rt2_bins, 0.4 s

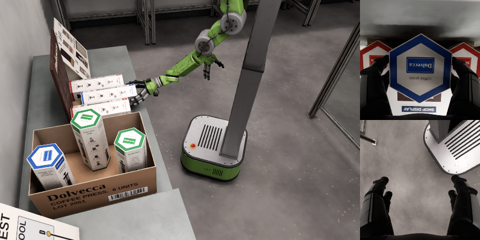R 125 -293 630, -39 -10 -92, 52 79 -31, 126, tips 18 -74 147, 18 74 147, -18 74 147, -18 -74 147. L 498 314 796, 79 52 -33, -55 84 0, 121, tips 18 69 147, 18 -68 147, -18 -68 146, -18 68 147. Base. Camera -63 1390 1821, 17 -68 -72, -96 -29 5

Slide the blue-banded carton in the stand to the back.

0 128 128 128 128 128 128 0 128 128 128 128 128 128 128 128 128 128 128 128 100 109 129 128 130 130 11 128 128 128 128 128 128 128 128 128 128 128 128 128 128 128
